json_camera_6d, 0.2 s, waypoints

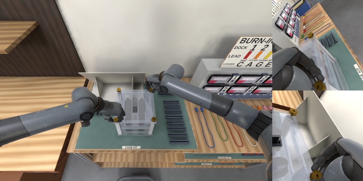R 89 -6 756, 0 62 78, -67 -58 46, 16, tips 16 30 123, 25 62 124, 6 64 125, -13 57 121. L -102 148 634, -1 62 79, -98 14 -13, 16, tips 17 -27 123, 25 -59 124, 6 -61 124, -13 -55 121. Base. Head -1 52. Camera 816, 0 -62 -78
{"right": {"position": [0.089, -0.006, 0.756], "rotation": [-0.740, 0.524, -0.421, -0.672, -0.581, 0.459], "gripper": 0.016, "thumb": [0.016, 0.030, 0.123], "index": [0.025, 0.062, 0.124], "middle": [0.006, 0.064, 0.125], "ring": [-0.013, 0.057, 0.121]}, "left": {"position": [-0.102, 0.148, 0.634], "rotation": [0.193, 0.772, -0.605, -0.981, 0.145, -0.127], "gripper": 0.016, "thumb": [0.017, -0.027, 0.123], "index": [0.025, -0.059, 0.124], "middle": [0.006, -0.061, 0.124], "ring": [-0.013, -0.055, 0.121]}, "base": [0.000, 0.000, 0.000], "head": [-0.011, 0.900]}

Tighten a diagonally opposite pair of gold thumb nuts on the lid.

{"right": {"position": [0.089, -0.008, 0.758], "rotation": [-0.950, 0.243, -0.198, -0.313, -0.745, 0.589], "gripper": 0.001, "thumb": [0.018, 0.043, 0.120], "index": [0.025, 0.056, 0.123], "middle": [0.006, 0.059, 0.123], "ring": [-0.014, 0.057, 0.121]}, "left": {"position": [-0.102, 0.146, 0.636], "rotation": [-0.274, 0.752, -0.600, -0.962, -0.220, 0.163], "gripper": 0.001, "thumb": [0.017, -0.039, 0.120], "index": [0.025, -0.054, 0.122], "middle": [0.006, -0.056, 0.123], "ring": [-0.013, -0.055, 0.121]}, "base": [0.000, 0.000, 0.000], "head": [-0.011, 0.900]}
